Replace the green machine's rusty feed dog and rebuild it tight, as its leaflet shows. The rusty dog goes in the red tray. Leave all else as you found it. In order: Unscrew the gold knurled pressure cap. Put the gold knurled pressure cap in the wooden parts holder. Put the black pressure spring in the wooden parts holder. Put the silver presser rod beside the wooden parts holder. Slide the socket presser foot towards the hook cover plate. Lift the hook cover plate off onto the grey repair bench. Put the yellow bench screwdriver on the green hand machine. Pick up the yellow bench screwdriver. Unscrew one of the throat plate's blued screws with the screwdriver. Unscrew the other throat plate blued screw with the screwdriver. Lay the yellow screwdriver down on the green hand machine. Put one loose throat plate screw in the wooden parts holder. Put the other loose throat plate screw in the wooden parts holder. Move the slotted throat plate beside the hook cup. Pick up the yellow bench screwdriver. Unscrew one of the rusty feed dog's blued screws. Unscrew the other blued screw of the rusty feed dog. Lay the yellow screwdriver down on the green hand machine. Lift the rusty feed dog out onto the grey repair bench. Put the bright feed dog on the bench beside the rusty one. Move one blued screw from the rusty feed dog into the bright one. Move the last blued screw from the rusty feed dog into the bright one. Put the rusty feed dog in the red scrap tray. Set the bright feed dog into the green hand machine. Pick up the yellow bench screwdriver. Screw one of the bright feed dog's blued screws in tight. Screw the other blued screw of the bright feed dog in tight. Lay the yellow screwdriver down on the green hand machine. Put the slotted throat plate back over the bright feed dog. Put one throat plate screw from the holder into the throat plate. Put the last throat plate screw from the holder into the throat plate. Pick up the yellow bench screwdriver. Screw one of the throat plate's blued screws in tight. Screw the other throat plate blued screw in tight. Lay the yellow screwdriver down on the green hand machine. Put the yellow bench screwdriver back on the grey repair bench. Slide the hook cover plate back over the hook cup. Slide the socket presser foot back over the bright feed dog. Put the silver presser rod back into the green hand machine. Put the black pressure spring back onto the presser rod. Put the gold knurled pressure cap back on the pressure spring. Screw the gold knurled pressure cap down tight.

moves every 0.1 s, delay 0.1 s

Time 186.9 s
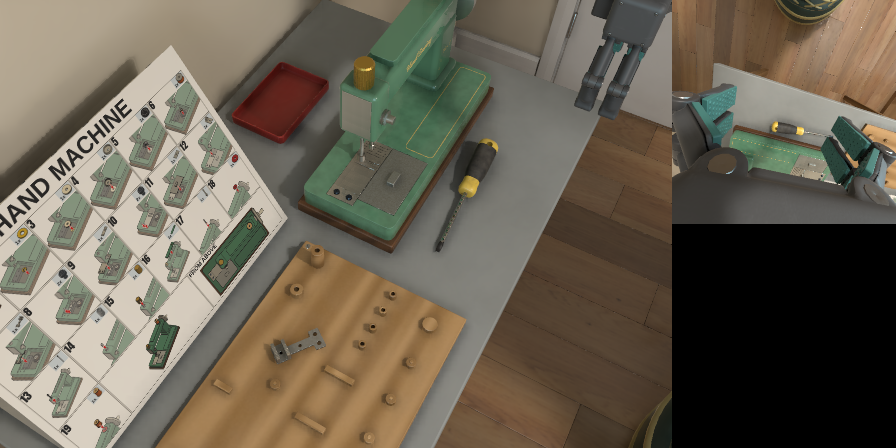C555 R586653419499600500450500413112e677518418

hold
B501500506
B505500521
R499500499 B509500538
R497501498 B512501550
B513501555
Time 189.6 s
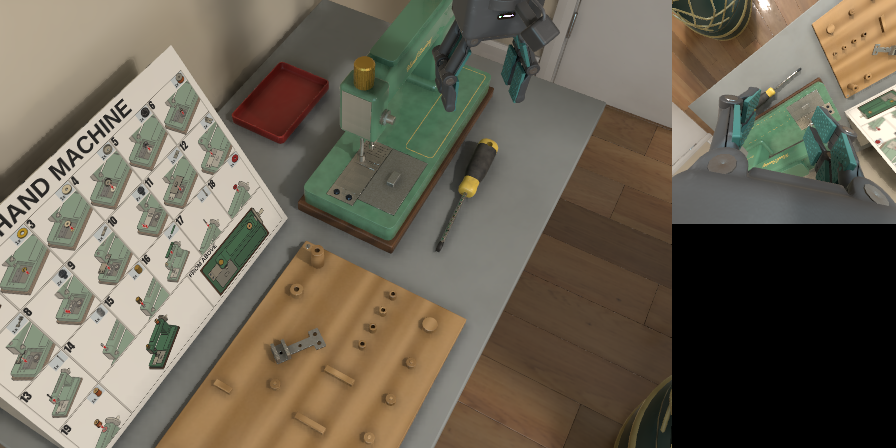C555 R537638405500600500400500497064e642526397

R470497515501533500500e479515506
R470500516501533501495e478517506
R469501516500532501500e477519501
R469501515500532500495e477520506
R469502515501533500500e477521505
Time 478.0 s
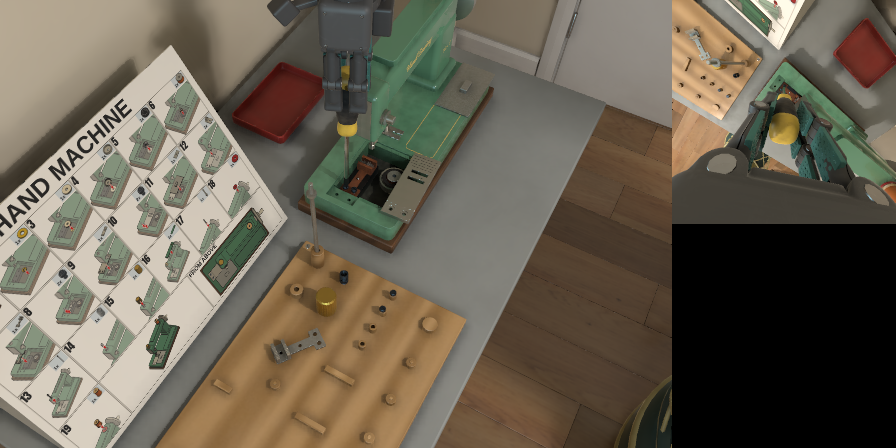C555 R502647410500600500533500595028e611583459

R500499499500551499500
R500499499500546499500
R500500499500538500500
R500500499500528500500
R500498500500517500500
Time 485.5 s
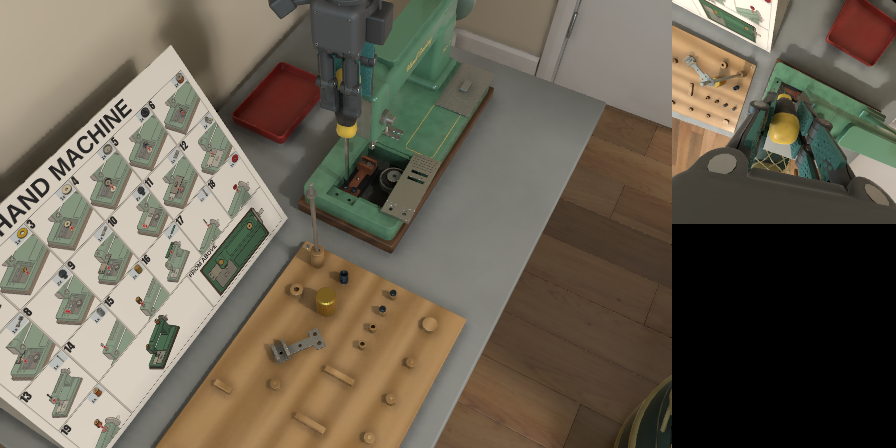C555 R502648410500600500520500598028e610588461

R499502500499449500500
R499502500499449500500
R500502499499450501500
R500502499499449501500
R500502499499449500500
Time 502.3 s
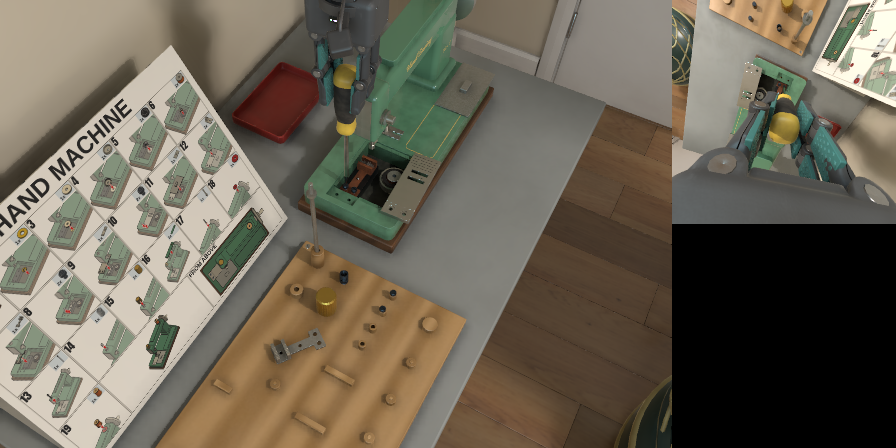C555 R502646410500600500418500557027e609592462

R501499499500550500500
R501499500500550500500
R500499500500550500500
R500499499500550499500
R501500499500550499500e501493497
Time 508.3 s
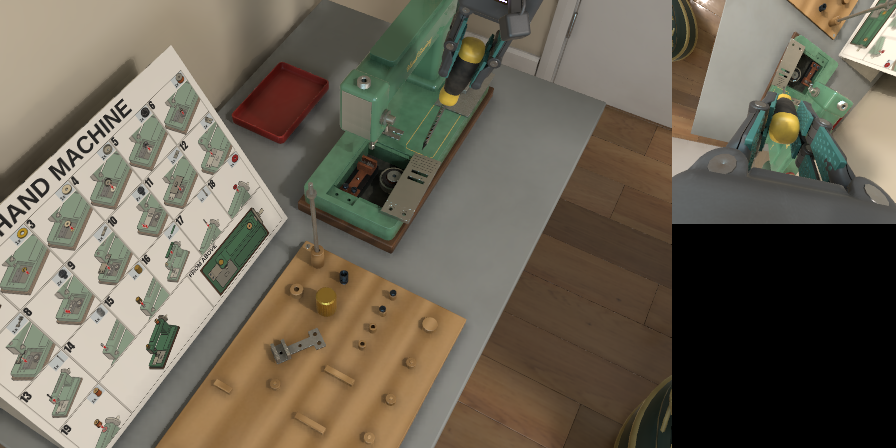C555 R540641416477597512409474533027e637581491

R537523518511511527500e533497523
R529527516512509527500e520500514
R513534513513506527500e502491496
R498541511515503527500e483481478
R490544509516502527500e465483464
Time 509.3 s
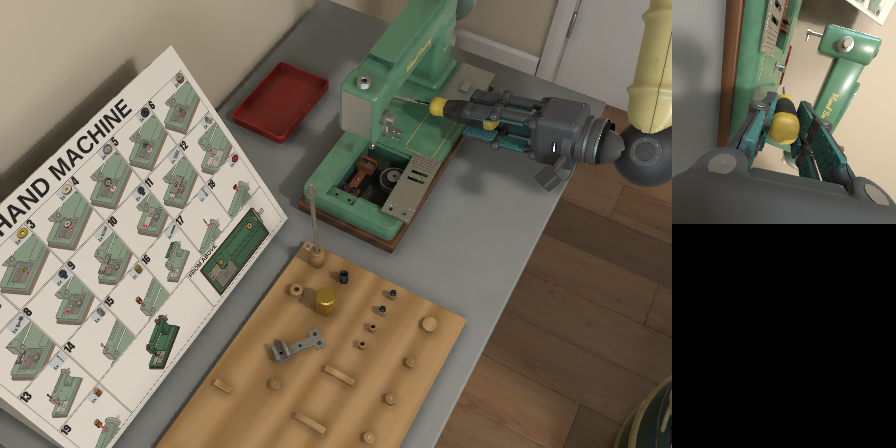C555 R549683429415514551488401508027e622590481

R498518499505501507500
R499512500502500503519
hold
hold
R500500500
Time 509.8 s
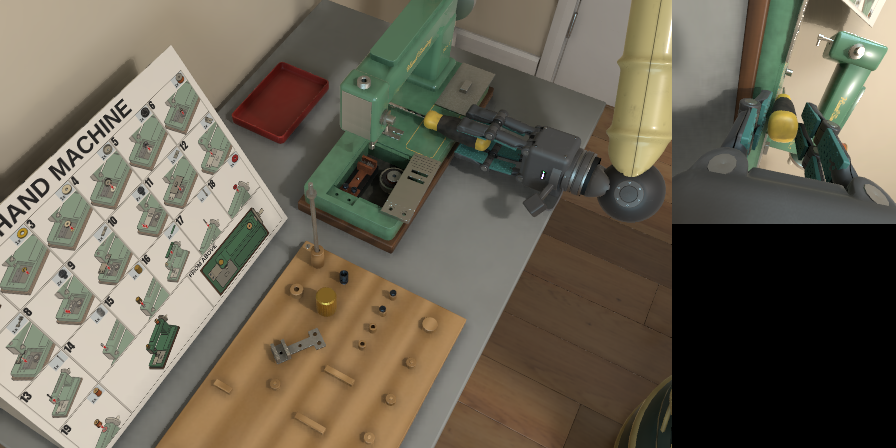C555 R549689428415506552495400504047e617597477

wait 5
R500500500
hold
hold
R511499494
R521498487
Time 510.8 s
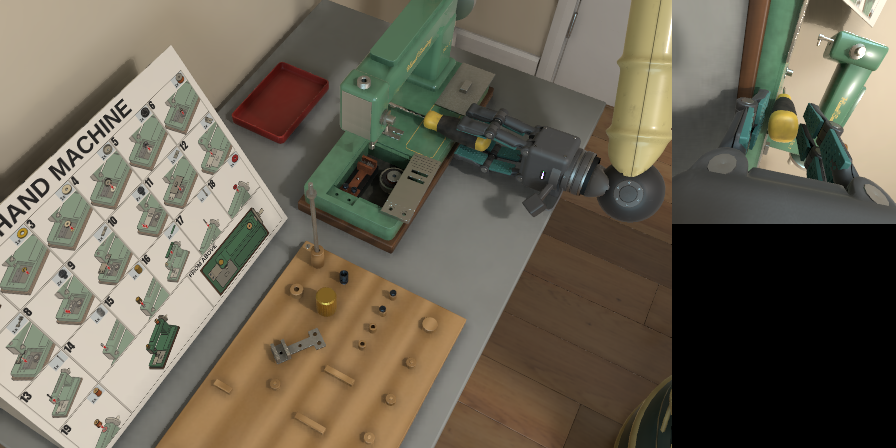C555 R551689427415507552494400504047e617597477

R525496481496501502500
R522495479490502504503
R508494482480504507500
R493492485471505511493
R486490486468505513500
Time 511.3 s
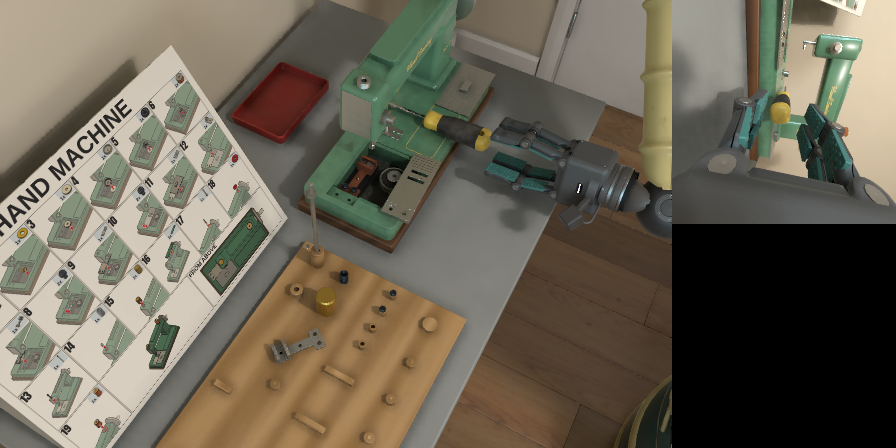C555 R557686417416513553506406533048e617605481

R485491486467505513493
R483491487466506513500
R480492490467506513497
R473494493467506513500
R467496497467507513497
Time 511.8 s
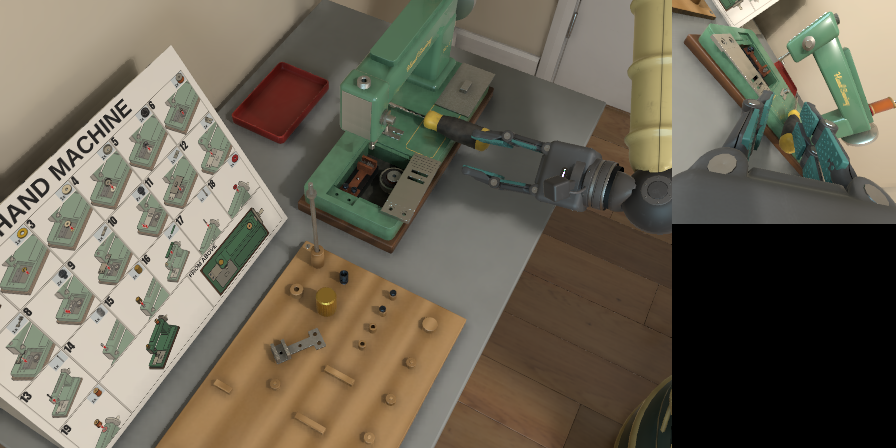C555 R547682411418527551531447579038e622622490

R460499501467508512500
R455501504468508511500
R454502506470508510500
R457504508474507509500
R468506508484503506500
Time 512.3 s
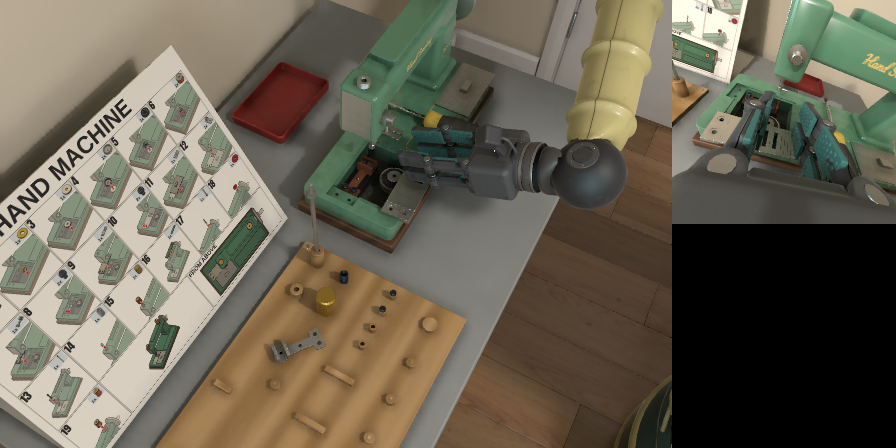C555 R523683414420539545551505586034e623638492

R480508508494500503503
R490504504
R497501501500499500496
hold
R500500500
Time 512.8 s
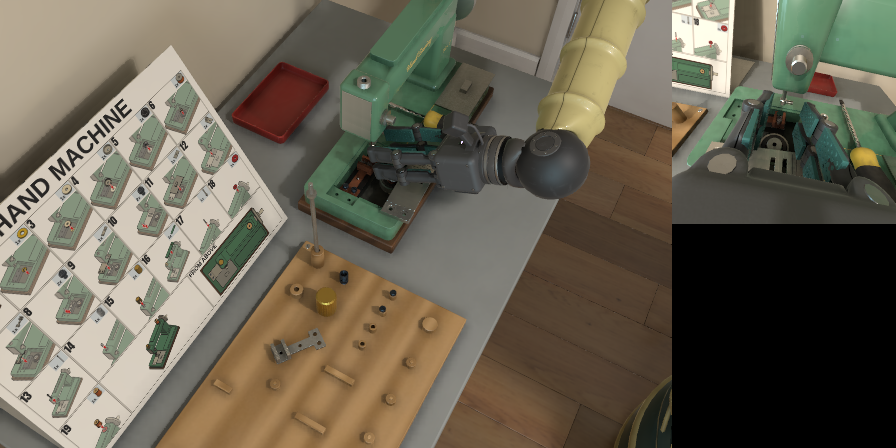C555 R518685416419539543551511586031e624640493

hold
hold
hold
R496503501
R491507503500500500496
R489508504
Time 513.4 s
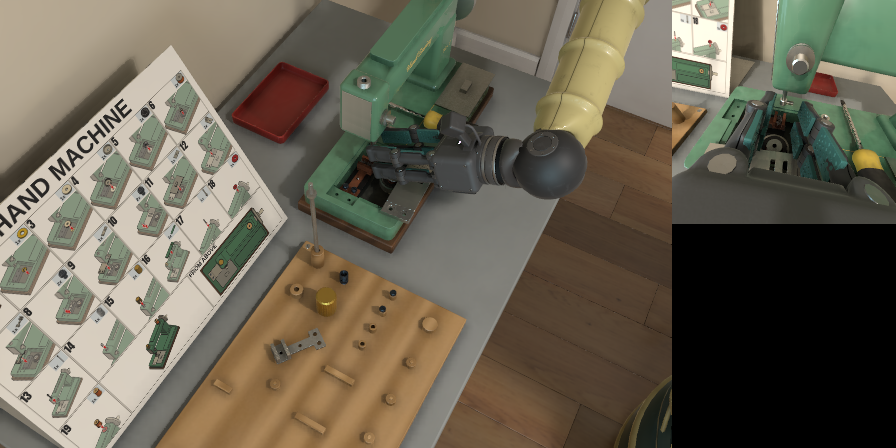C555 R516686417419539543551510586028e624641492

R491507504
R493505504
R494504503
R496502501
R499500501500500500503
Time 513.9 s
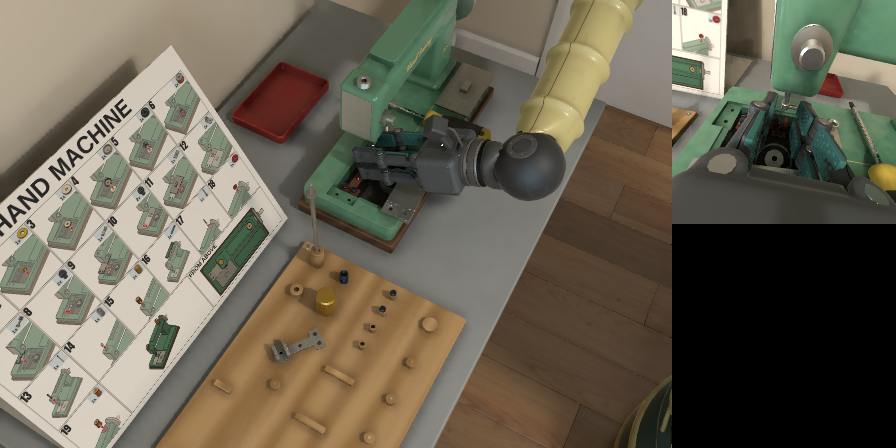C555 R512689418419539543550511586028e623642492

hold
R500499500500500500491
hold
hold
hold
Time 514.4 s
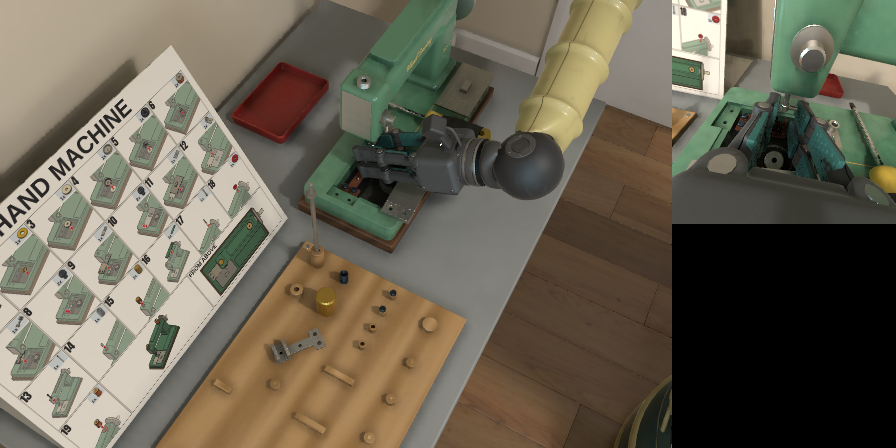C555 R512689418419540543551511586022e623642492

hold
hold
R500500500500500500497
R500500500500500500507
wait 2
R500500499500500500492
hold
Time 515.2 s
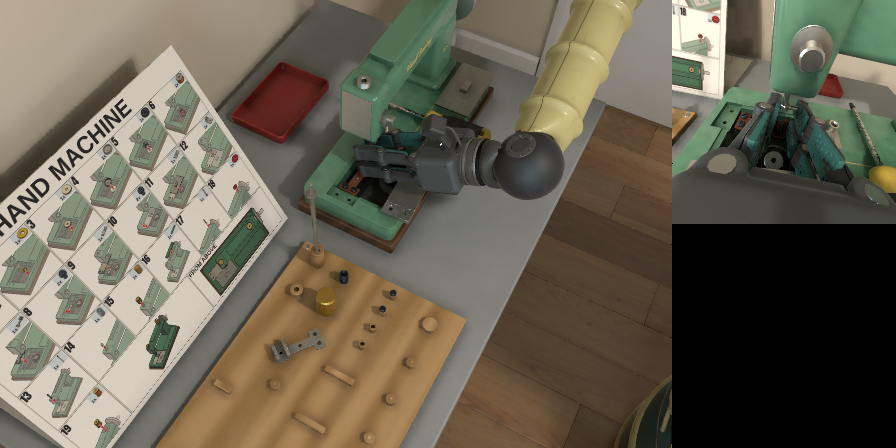C555 R512689419419540543551510586019e623642492

R500500499500500500504
hold
R500501500500500501504
hold
hold
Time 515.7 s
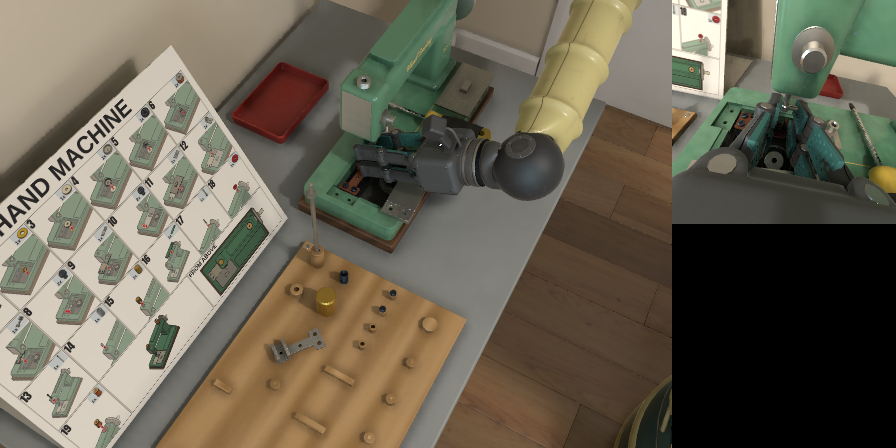C555 R512689418419539543551510586017e623642491

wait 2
R500500500
R500499500
R500498500
R500497500
hold
R500497500
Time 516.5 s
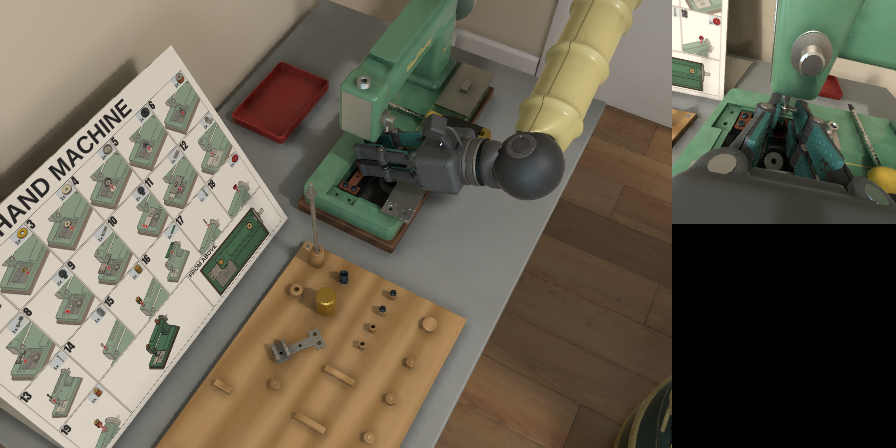C555 R512688418419539543551510586017e623641492

hold
hold
hold
R508496496
R515493492
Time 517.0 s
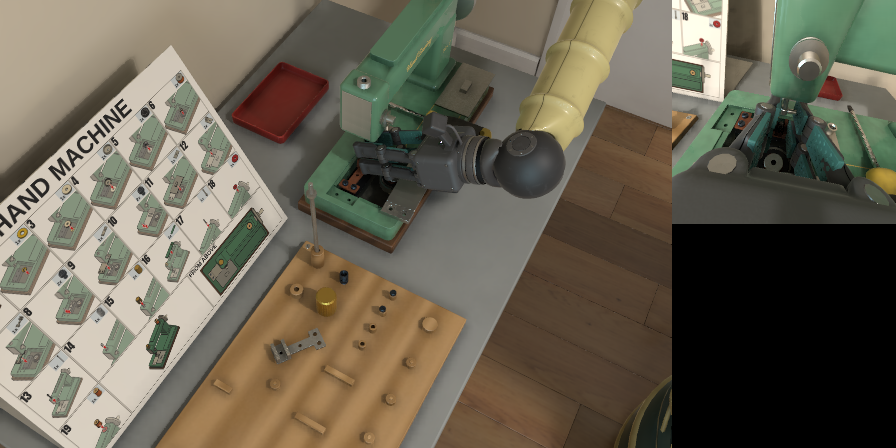C555 R513687418419539543550510586017e623641492

R518491491
R520489490
R525485487500501500500
R527485485
R526491477501500499500e493500492
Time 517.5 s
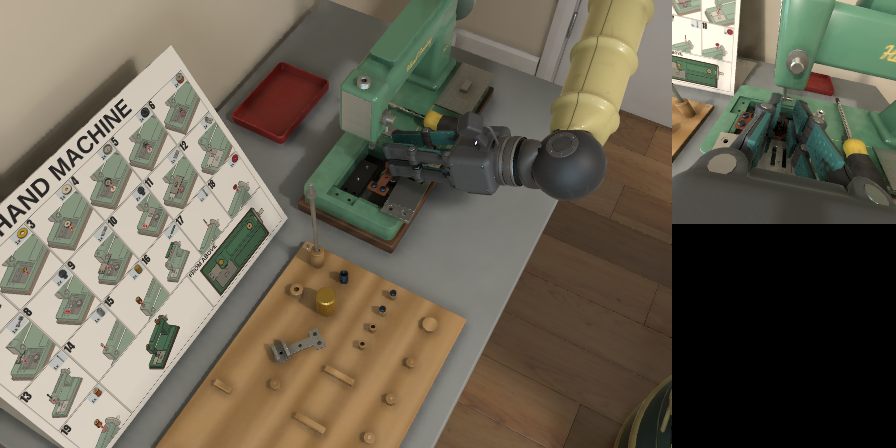C555 R525681412419539543550510586017e624638493

R527498465502500499500
R527504457503500499500
R526509454503501499500
R521517460502501498500
R516525469502500498500
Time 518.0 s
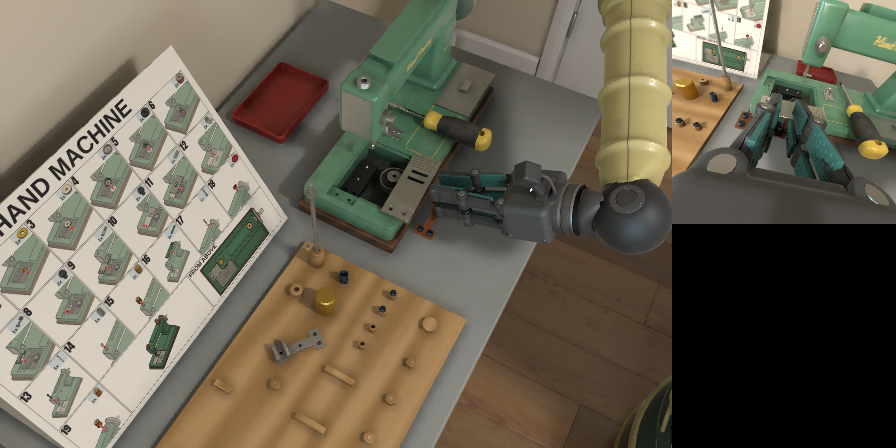C555 R539685391420539545551505586017e613642480

R508527484
R503526495
R501519499
R500511499
R500507499
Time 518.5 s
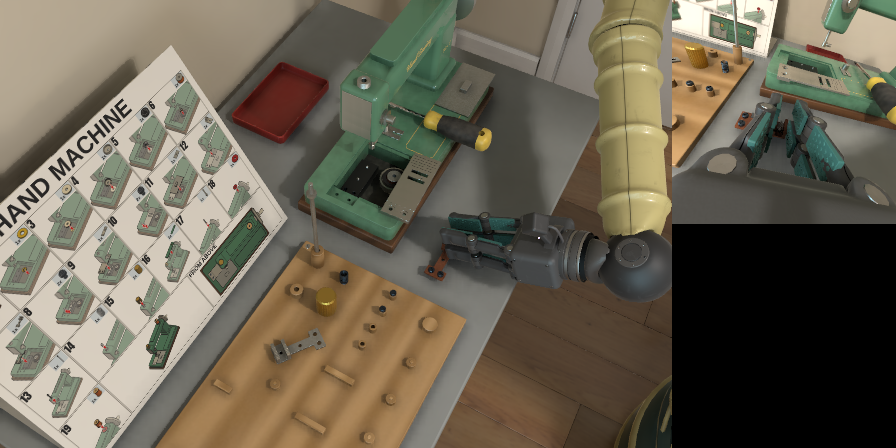C555 R541696387420539545550504586017e611649476

R500506499500500500514
R500504500500500500513
hold
hold
hold
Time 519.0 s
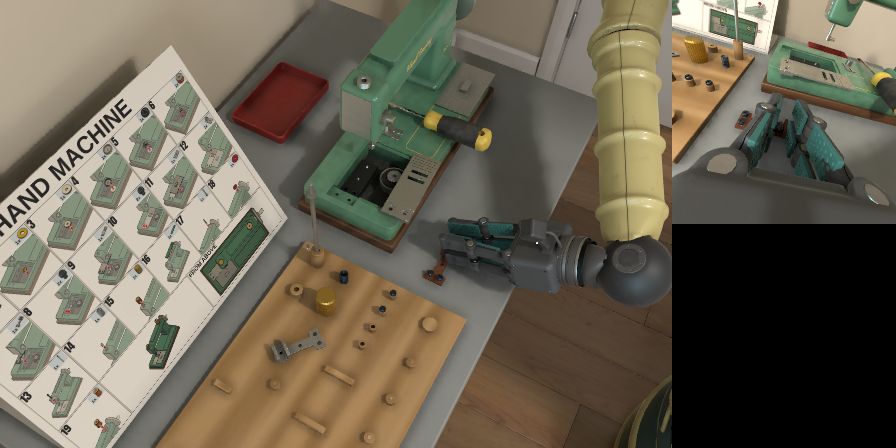C555 R541698386420539545550504586017e611650475

hold
hold
hold
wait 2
R504489497
R507478494498501498505
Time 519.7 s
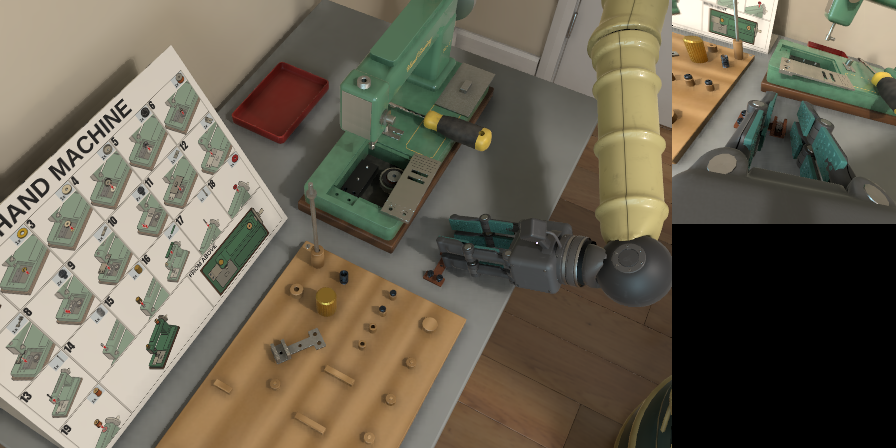C555 R541696386420539545550504586030e611649475

R500471489492502490500
R489469484486504481503
R480470479481506476500
R475476474478507475500
R471484467477509475503e481490470
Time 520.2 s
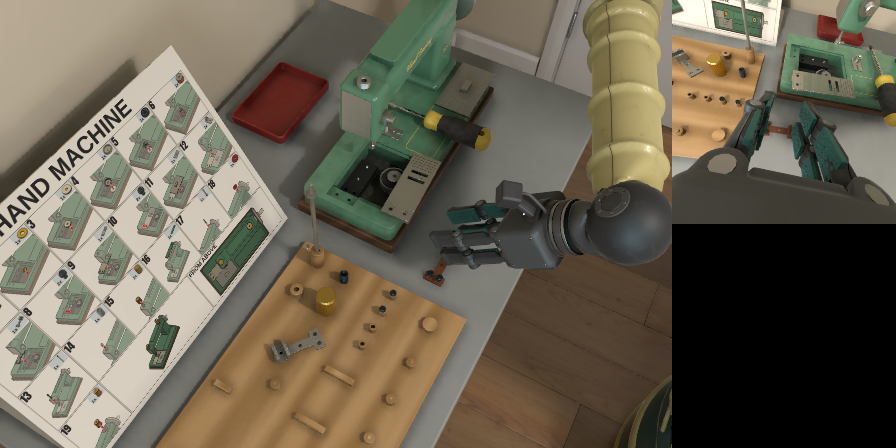C555 R534681376444575535560509579034e607647469

R468493462478512476505e477475463
R462497460478513477500e477487457
R458501462478513479500
R454506471480512482500
R452509478483510485500
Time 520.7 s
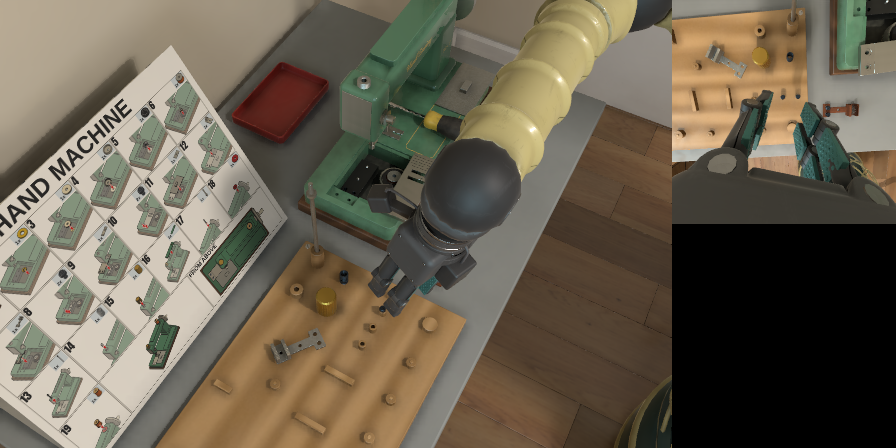C555 R513680357487599506581507559039e595644445

R450510484486509489500
R450511488488508491503
R455511491490507493500
R462510493492506495496
R468508494493505496500
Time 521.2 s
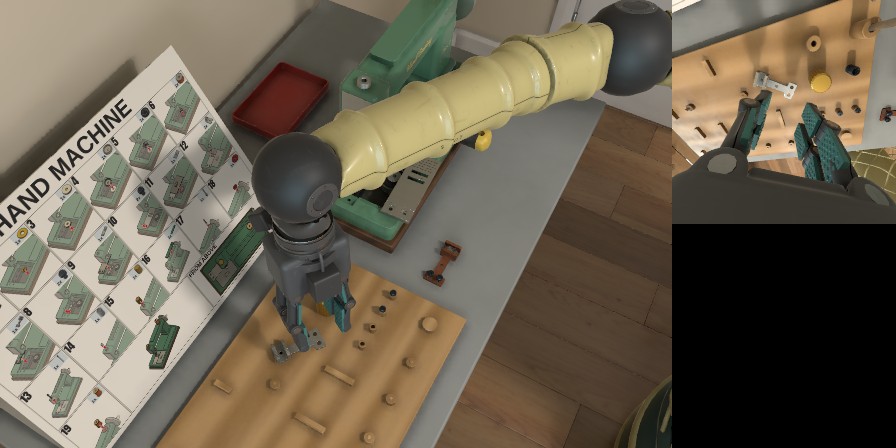C555 R488685350507598483589501545042e589644417

R474507495495504497500
R482505497497503499500
hold
R498501502
hold
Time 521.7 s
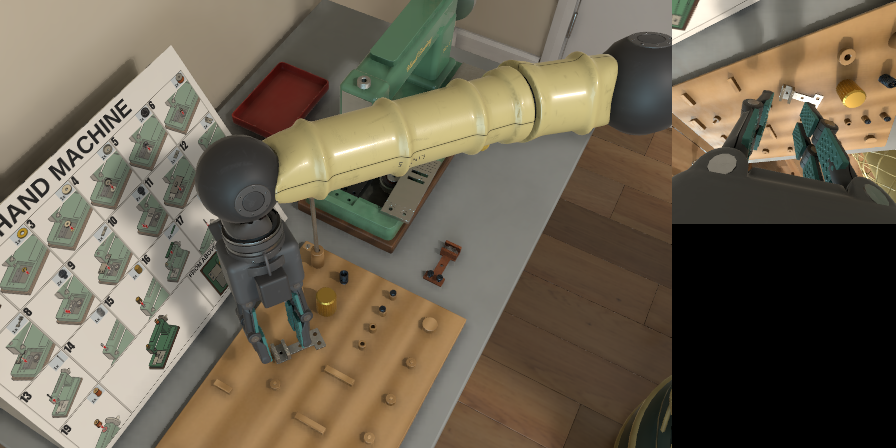C555 R480687348510597477591501542038e587640402

R500501500501500500500
R500500500
hold
hold
hold
R501508497500500500495
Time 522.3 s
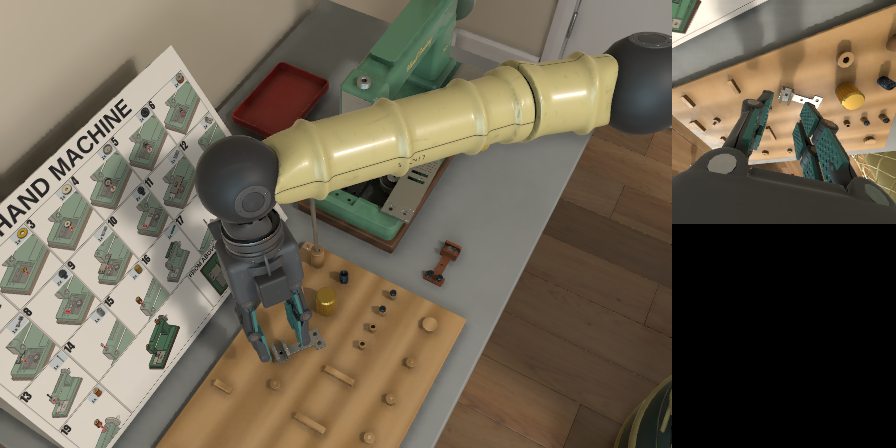C555 R480687348510597478591500542038e587640402

R502516495500500500492
R502518495
R502515496
R502512496501500499500
R501510497
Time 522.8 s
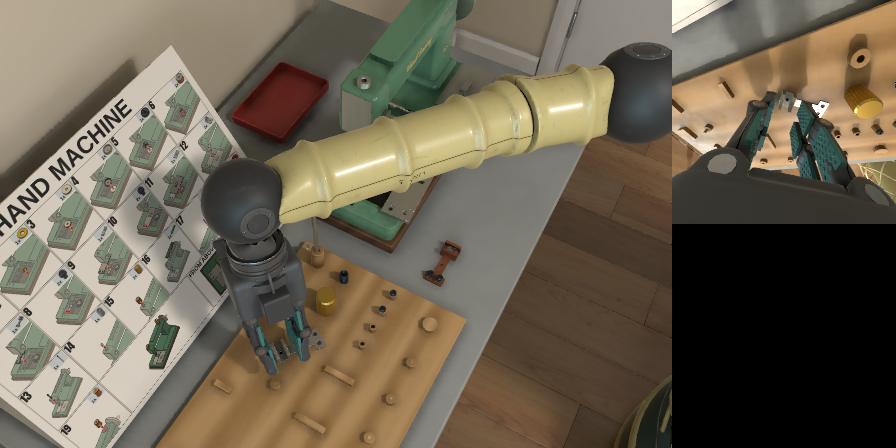C555 R481695346510597478591500542030e588644400

R501506498500500500500
hold
hold
R500499500500500500482
hold
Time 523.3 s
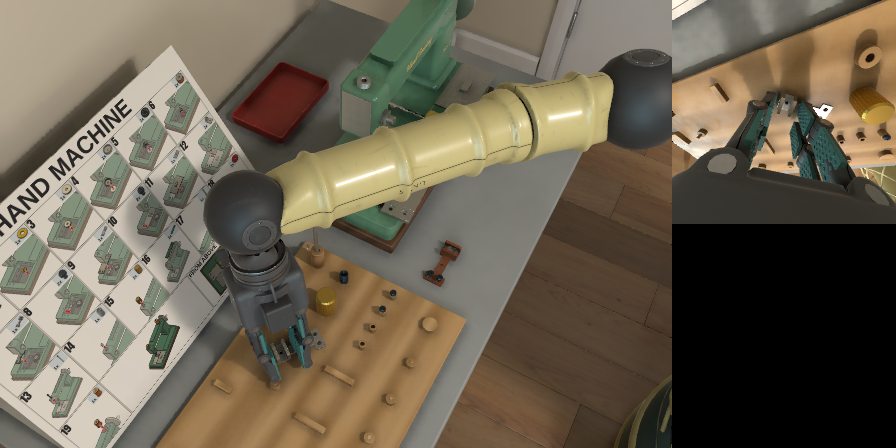C555 R481697346511597478591499542030e588645400

R500500500
hold
hold
R500500500500500500493
R500500500500500500504
